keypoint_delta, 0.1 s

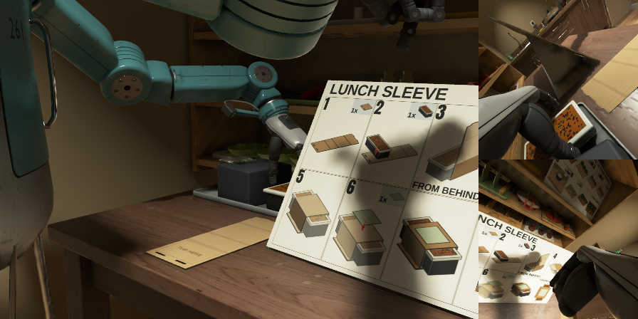R 192 -14 649, 0 100 0, 98 0 22, 0, tips 21 44 80, 17 47 124, 6 44 74. L 101 253 1048, 0 100 0, -70 0 72, 82, tips 15 1 125, 21 -96 125, 4 -96 125. Base. Camera 310, 0 19 98, 100 1 0

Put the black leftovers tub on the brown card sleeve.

R500500500t500500500i500500500m500500500 L499518501497500503503500497t500501500i500500500m500500500 B500500500
